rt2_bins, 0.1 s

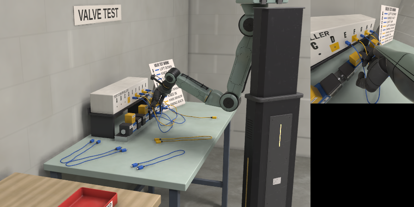R 519 360 141, 12 42 -90, 93 -37 -5, 11, tips 22 35 129, 23 77 131, 8 53 89, -13 48 80. Base. Camera -1643 1250 748, 89 -38 -24, -39 -92 -1

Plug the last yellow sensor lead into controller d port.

0 108 134 120 128 128 137 231 128 128 128 128 128 128 128 128 128 128 128 128 128 128 128
